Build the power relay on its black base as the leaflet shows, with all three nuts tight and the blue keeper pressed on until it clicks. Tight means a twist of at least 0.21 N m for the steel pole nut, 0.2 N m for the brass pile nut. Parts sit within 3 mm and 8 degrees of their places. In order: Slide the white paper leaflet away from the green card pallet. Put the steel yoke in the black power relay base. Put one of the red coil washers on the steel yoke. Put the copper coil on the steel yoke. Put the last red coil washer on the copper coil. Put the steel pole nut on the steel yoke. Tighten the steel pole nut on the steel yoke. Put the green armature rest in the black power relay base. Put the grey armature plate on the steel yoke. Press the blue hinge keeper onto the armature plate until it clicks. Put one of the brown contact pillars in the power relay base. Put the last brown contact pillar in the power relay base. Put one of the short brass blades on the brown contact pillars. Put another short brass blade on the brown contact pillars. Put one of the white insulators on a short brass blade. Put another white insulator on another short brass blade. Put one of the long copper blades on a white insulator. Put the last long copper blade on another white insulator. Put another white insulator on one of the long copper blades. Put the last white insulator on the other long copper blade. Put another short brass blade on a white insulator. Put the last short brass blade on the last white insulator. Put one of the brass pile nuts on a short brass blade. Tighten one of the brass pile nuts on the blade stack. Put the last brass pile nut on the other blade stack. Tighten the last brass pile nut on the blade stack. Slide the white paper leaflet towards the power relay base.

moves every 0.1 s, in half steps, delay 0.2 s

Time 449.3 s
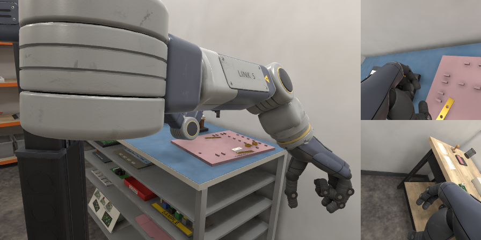C514 R563562353501600499600499497049t515514625i524579626m506578625r490540566l479540560e485501293 L555574557497600504505504400013t517473606i518433608m507457574r490460566l479461559e509568485

L545504395496438498500e551462451
L545512398497440499500e556452433
L542530402499444498500e551450425
L536548418499452498500e537456434
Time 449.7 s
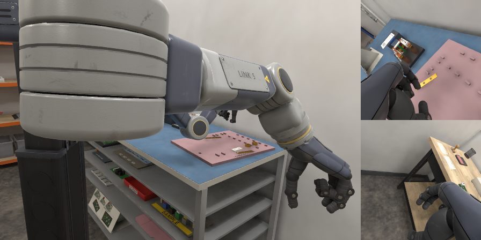C514 R563562352501600500600499497049t515514625i524579626m506578625r490540566l479540560e485501293 L563575536498600501545502411013t517473606i518433608m507457574r490460566l479461559e519560473

L521560445499462498500e524468457
L509560470499472498500e510482483
L502548489499482498500
L499530498499490498500
